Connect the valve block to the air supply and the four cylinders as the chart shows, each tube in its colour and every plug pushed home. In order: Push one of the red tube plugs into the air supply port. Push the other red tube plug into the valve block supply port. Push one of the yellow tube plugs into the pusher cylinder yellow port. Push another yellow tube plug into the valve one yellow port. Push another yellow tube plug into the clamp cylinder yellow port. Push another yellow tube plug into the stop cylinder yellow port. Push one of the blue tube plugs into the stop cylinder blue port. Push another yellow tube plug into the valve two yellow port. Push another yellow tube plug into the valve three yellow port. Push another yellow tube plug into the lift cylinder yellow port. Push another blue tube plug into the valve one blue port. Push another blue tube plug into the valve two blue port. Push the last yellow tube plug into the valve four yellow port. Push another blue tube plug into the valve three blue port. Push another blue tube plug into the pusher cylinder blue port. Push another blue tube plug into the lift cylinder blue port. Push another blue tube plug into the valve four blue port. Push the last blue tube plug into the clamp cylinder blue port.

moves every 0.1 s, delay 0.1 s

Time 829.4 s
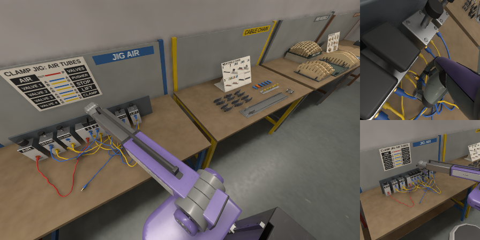C547 R376686397468592477580539545000t518536604i519559604m507532569r492529564l483531556e392628377

R497498507497498499500
R499498504t500505497i502492495
R500498502500500500500
R501499500
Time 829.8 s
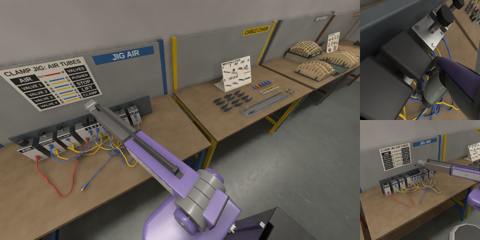C547 R375686399469592474580539546000t518536604i519559604m507532569r492529564l483531556e390627380

hold
hold
hold
hold
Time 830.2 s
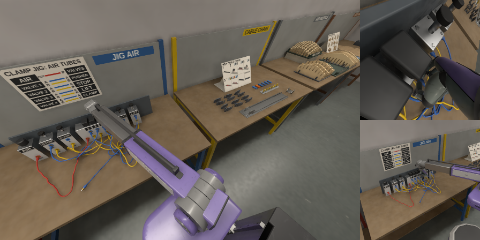C547 R375686399469592475580539546000t518536604i520559603m507532569r492529564l483531556e390628380

hold
hold
hold
R500499501
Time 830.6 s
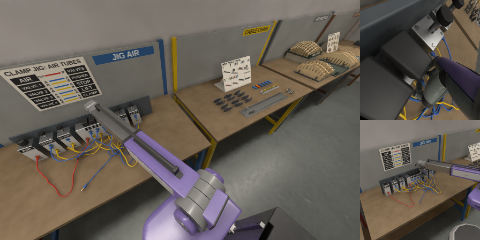C547 R375686399469592475580539546000t518536604i520559603m507532569r492529564l483531556e390628380

R499499503
R498499504
R498499504
R499499504
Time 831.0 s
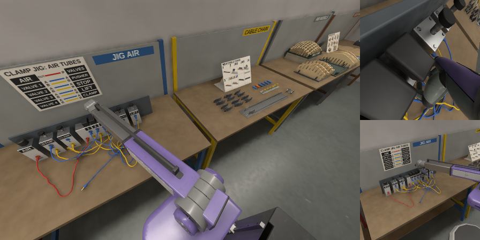C547 R374686400469592475580539546000t518536604i520559603m507532569r492529564l483531556e389628381

R499499504
R499498504t500507496i501490494
Rt501509495i502489493m500500501
Rt502511494i503488492
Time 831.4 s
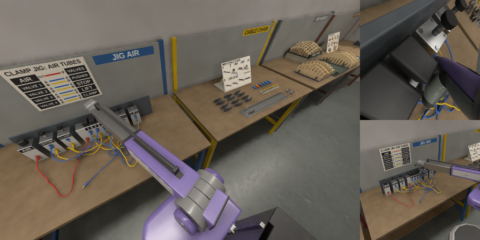C547 R373686401469592475580539545000t517536604i519559603m507532569r492529564l483531556e388628382

Rt502512493i502486491
Rt502514491i500485489
Rt503515491
hold
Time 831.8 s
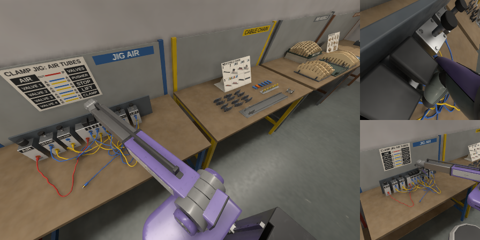C547 R374686402469592475580539545000t517536604i520558603m507532570r492529564l483531556e388628382

R500499501
hold
hold
R499499503
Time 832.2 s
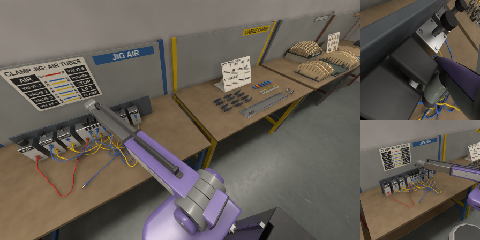C547 R373686402469592475580539545000t517536604i520558603m507532570r492529564l483531556e388628382

R499499504499499499500
R499498504497499498500
hold
R498498503498502499500
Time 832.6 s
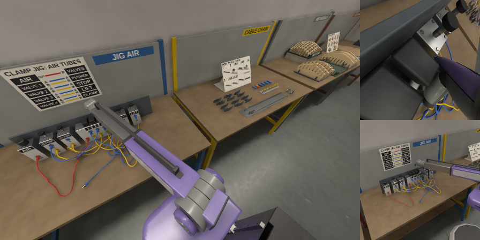C547 R373686402471592472580539545000t516536604i520558603m507532570r492529564l483531556e387628384

R498499503500503501500
R498500504502501502500
R498500504504497502500
R499500504504495502500
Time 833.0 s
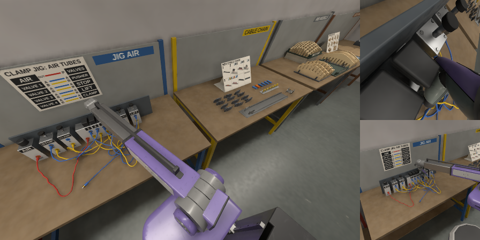C547 R373686403469592475580539544000t516536604i520558603m507532570r492529564l483531556e387628384

R499500503504497502500
R498500503503501502500t504515490i502486490
R498500503501503501500
R498499503498501499500
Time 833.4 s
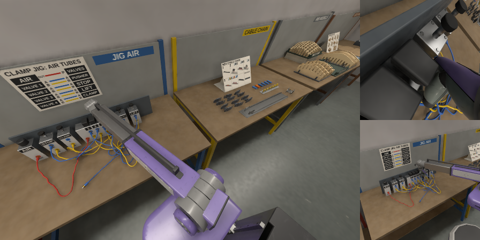C547 R373686403468592478579539546000t516536604i520558603m507532570r492529564l483531556e388628382

R498499504496499498500
hold
R498499504
hold
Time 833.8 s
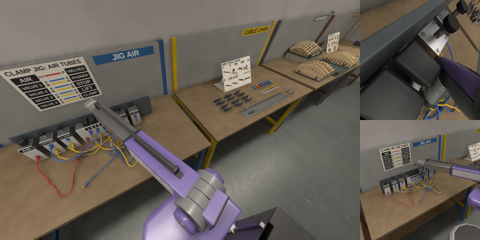C547 R373686403469592475580539545000t516536604i519558603m507532570r492529564l483531556e387628384

hold
R501499500
R503499496
R503499496
Rt503514491i502488493m500500499
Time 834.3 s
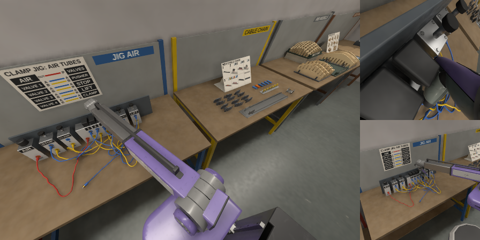C547 R373686403469592475580539546000t518536604i520557602m507532570r492529564l483531556e388628383

Rt503515490i502488492
Rt503516489i502487492
hold
hold
Rt501509495i501493496
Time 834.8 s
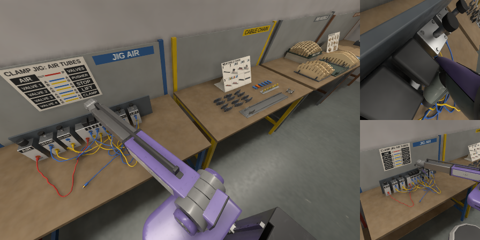C547 R373686402470592474580539546000t519536605i520557603m507532569r492529564l483531556e388628383

R502498498t499500500i499500500r500499500l499500500
Rt500499500i500501500r500500499l500500499
Rr500501500l501500500
Rt500499500i500501500r500501500l501500500
Rt500499499
Rt499495500i499505501m500500501r500500501l500500501
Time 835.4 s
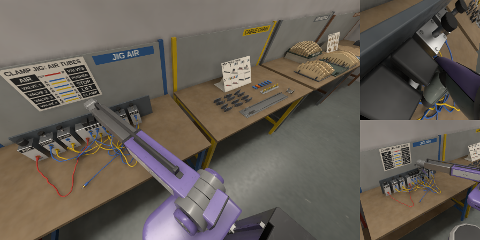C547 R374686402470592474580539546000t519534605i520560603m507532569r492529564l483531556e388627382

Rt497491499i498510502m500501508r500499505l500500506
Rt498492500i497511502m500503510r499501510l500500510
Rt499496500i498506501m499503510l500500507
Rt500499500m499503509l500501508
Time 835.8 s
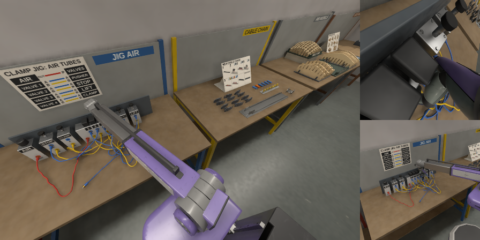C547 R373686402470592474580539546012t517526604i517570605m507534578r492529573l483531564e388628382

Ri500499500m500501503r500501503
Rm500501503r500501503l500501505
Rm500501503r500501503
R502494499m500501503
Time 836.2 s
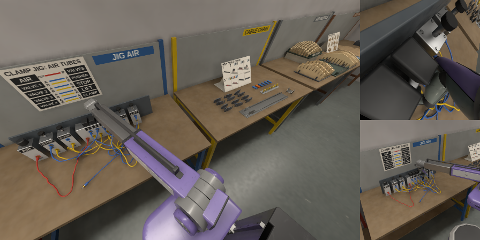C547 R373686402470592474580539546012t517526604i517569605m506536583r492531577l482531569e388628382

R503485498l500501502
R509476494500499500500m500500502
R517470490501497500500
R531471491502491499500
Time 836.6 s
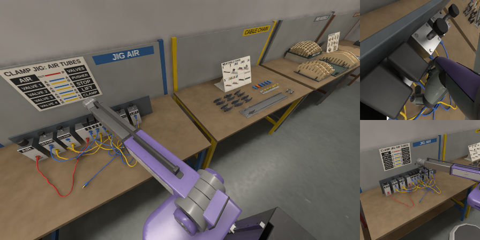C547 R376679400470592474579539547012t517526604i517569605m506536586r492531578l482532570e391621380

R545477497503484498500
R555485503503478497500
R558488506504475497500
R559488507505475498500
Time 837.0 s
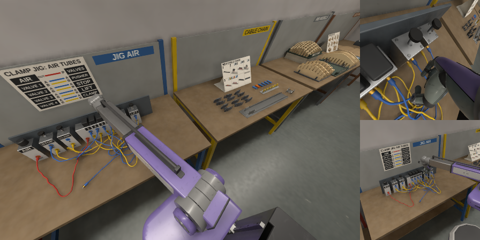C547 R394672400479594472566535567012t517526604i517569605m506536587r492531578l482532570e408616376

R561489507505475498500
R563492507505475498500
R561497507505475499500
R559503507506475499500
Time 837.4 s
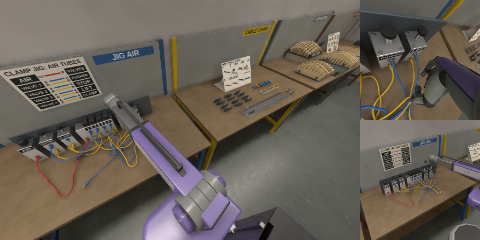C547 R417670403490596473541529586012t517526604i517569605m506536587r492531578l482532570e431614372

R559508507506475500500
R555512507505477500500
R549512506504480500500
R540510504504483500500
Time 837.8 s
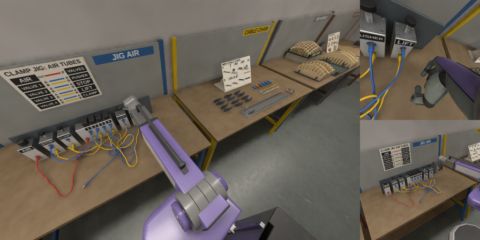C547 R438674405498597477513523596012t517526604i517569605m506536587r492531578l482532570e453619369

R531508503503487500500
R521505501502492500500
R511503501
R504500500
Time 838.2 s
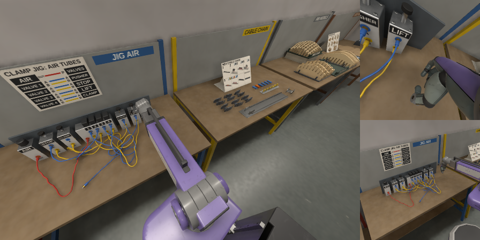C547 R446676406500598480501520598012t517526604i517569605m506536587r492531578l482532570e463621368

hold
hold
hold
hold
R500500500
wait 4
B500503500
B501509500
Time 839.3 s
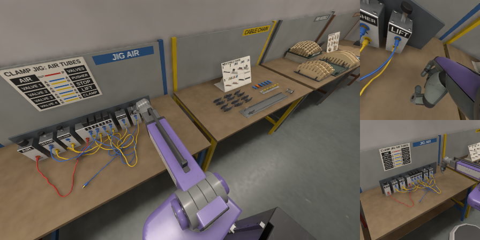C547 R446676406500598480501520598012t517526604i517569605m506536587r492531578l482532570e462621367

B503516500
B504522500
B505529500
B506535500
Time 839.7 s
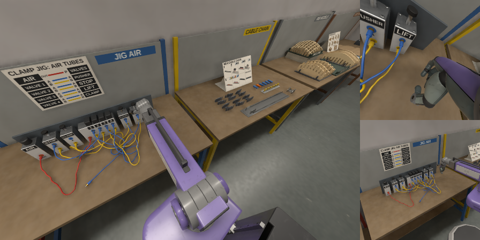C547 R447677405500598480501520598012t517526604i517569605m506536587r492531578l482532570e462622365

B507541500
B507547500
B508552500
B509557500
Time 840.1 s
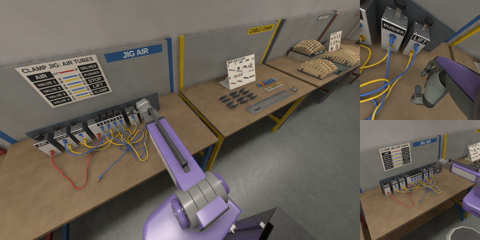C547 R440675407500598480500520598012t517526604i517569605m506536587r492531578l482532570e454620366

B510561499
B511565499
B511569500
B512572500
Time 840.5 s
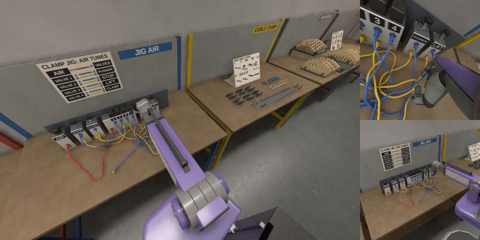C547 R436680408501598480499520598012t517526604i517569605m506536587r492531578l482532570e450624368

B512574500
B512576500
B512577500
B513578499
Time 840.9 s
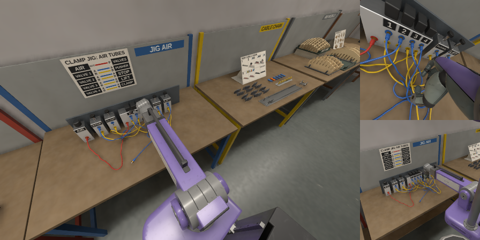C547 R438677404500598480501520598012t517526604i517569605m506536587r492531578l482532570e451621363

B513578500
B512576500
B512574500
B512573499
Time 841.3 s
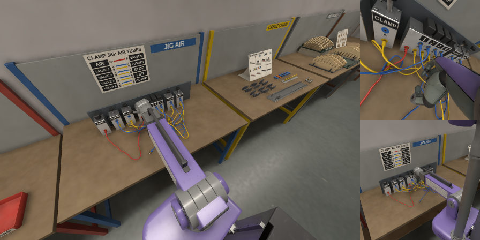C547 R439675404500598480501520598012t517526604i517569605m506536587r492531578l482532570e452620363

B512570500
B511567500
B510564500
B509559500
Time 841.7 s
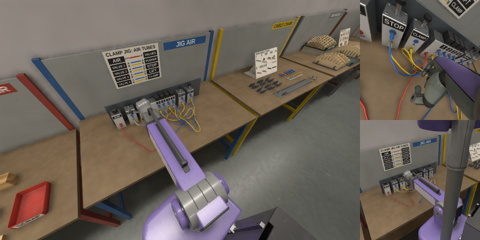C547 R441679407500598480502520598012t517526604i517569605m506536587r492531578l482532570e454624366

B509556500
B508550500
B507545499
B506538500
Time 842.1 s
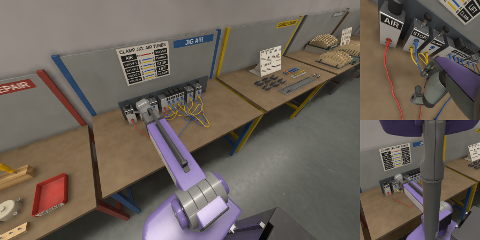C548 R444678406500598480502520598012t517526604i517569605m506536587r492531578l482532570e458623366

B506532500
B505527500
B503520500
B502513500
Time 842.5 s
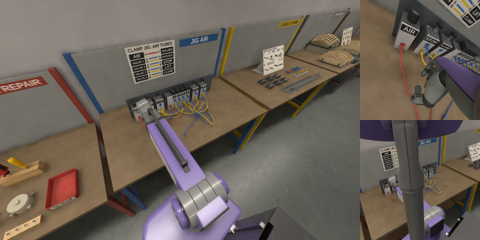C547 R443676408500598480501520598012t517526604i517569605m506536587r492531578l482532570e459621369

B501506500
hold
hold
hold
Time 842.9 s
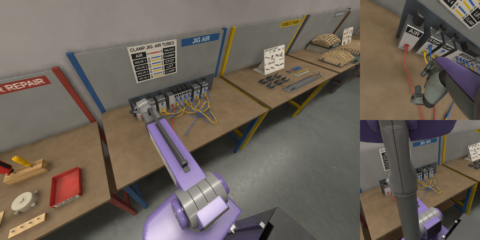C547 R445680409500598480501520598012t517526604i517569605m506536587r492531578l482532570e461625370

R511503500501496500500
R524506501502491501500
R540510503503484502500
R550512504504480502500
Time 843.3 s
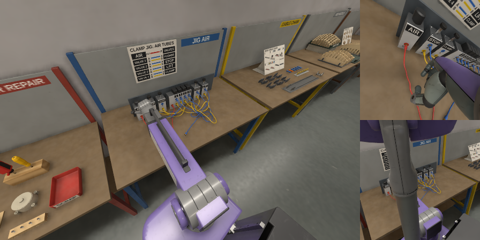C547 R449682409501598481494519598012t517526604i517569605m506536587r492531578l482532570e469627369

R556515505504477502500
R558516506504476503500
R559518506504475503500
R560519506504475504500
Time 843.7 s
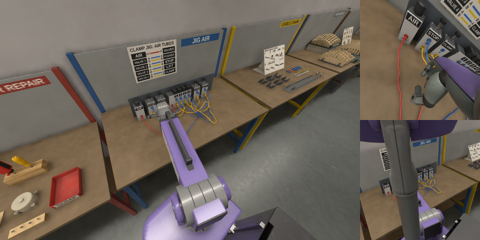C547 R473680412502599486465514593012t517526604i517569605m506536587r492531578l482532570e496625371

R560518504504475504500
R560517502503475504500
R559517500503475504500
R558518500502475504500
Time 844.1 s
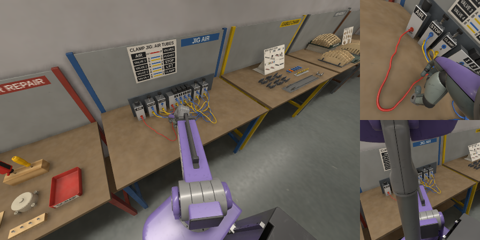C547 R495687413500600492437507577012t517526604i517569605m506536587r492531578l482532570e520632374

R553516500502477504500
R545513501501480503500
R535509500501484502500
R525507501500488501500
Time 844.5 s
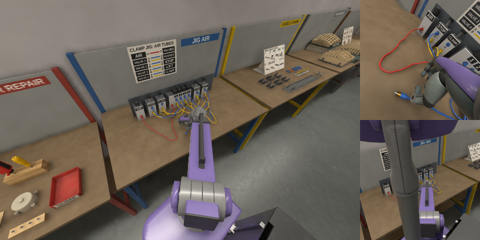C547 R514693414497600494417501556012t517526604i517569605m506536587r492531578l482532570e538638380

R514503500
R506501500
R501500500500500500500
hold
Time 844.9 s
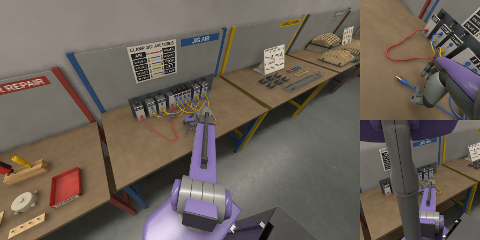C547 R519694414497600494413500550012t517526604i517569605m506536587r492531578l482532570e542639382

hold
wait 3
R499499499
hold
hold
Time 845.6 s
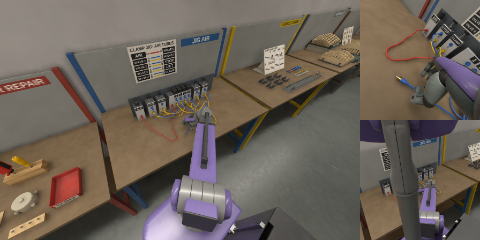C547 R519694414496600494413500550012t517526604i517569605m506536587r492531578l482532570e542639382

R499500500
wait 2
R499502497
R497508493501499501500
R494514489501498501500
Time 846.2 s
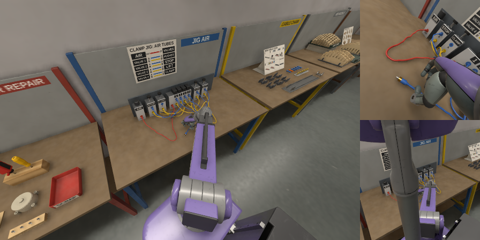C547 R518695413496600494413499549012t517526604i517569605m506536587r492531578l482532570e541640381

R492519486501498502500
R492520487501498502500
R494520490
R497516494
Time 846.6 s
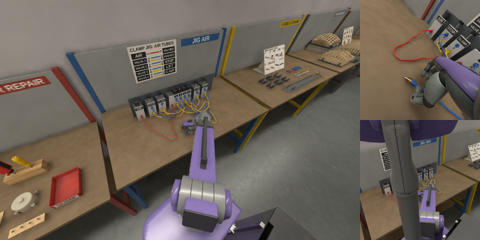C547 R516703408494600496412497547012t517526604i517569605m506536587r492531578l482532570e540647377

R498513496
R499508498
R500505499
R500502500
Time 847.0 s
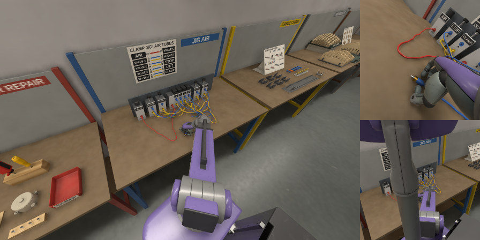C547 R515707407494600496412497547012t517526604i517569605m506536587r492531578l482532570e540650377

hold
hold
R500501500
Rt500500501
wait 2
R500502500t500503500i500497500
Rt500505500i500496500
R500503500i500496500
Ri500496500
Ri500496500
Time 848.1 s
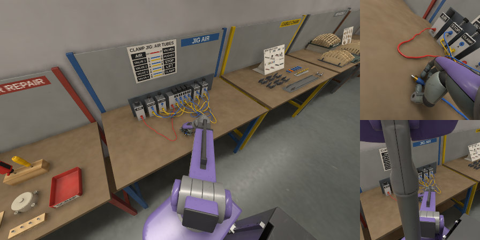C547 R515707408494600496412497547006t517530603i518566605m506536586r492531578l482532570e540650377

Rt500502501i500496500
Rt500502501i500496500
Rt500503501i500496500
Rt500503501i500496500
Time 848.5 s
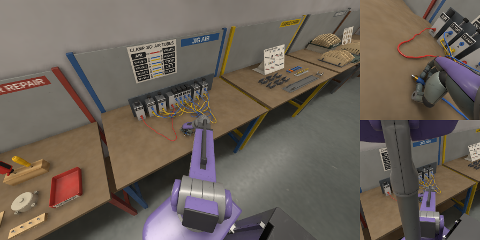C547 R515707408494600496412497547002t517532603i518562604m506536587r492531578l482532570e540650377

Rt501503501i501496499
Rt500499501i500499500
Rt501505498i501494497m500500498r500499497l500500499
R499502500t501511495i502489493m500498496r500499496l501499496
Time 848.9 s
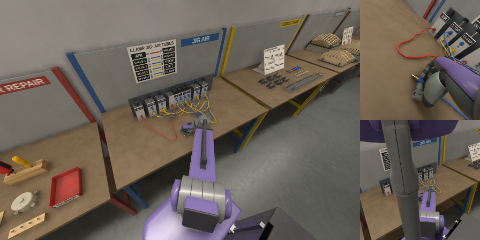C547 R515707408494600496412497547000t517533603i519559604m506536586r492531578l482532570e540650377

R499498500t502515492i503485490m500498496
R500491500t502514493m500498496r500499496l502499496
R499482502500503500500t502516492i503485490m500498496r500499496l502500496
R496474504499508500500m500499496r500499496
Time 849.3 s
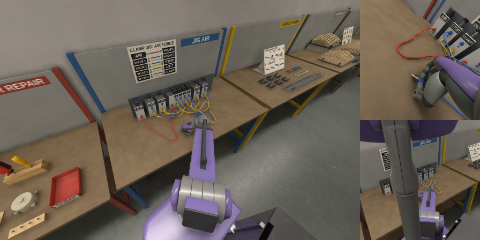C547 R515705408494600496412497547000t518536603i520558603m507534582r492530574l483531565e540648376

R491473508498516499500i503484489m500499496r500499496l501499496
R487478512497523499500m500499496r500499496l500499496
R484483515496528499500m500499496r500499496
R483487517496530499500t503515490m500499496r500499496l500500497
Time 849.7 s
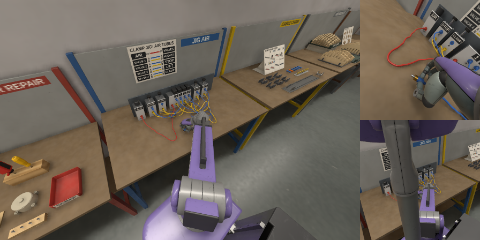C547 R512696411494600494424500565000t517536604i519558604m507533577r492529570l484530560e533640374

R483487517496530499500m500499496r500499496
R484487517496530500500
R483487516496530501500i503485490m500500497r500500497l500501499
R483488516497530501500
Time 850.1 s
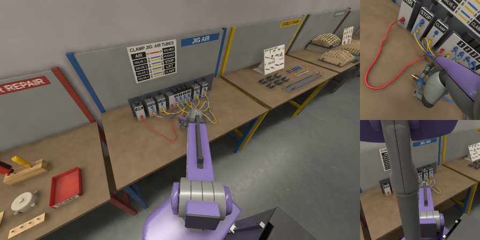C547 R505692417491599490455505589000t518536604i519558604m507531573r492528566l483530558e523635375

R482488516497530501500
R482488516496530501500t502515490m500501498r500501498
R483487516496530501500
R484487515496530502500
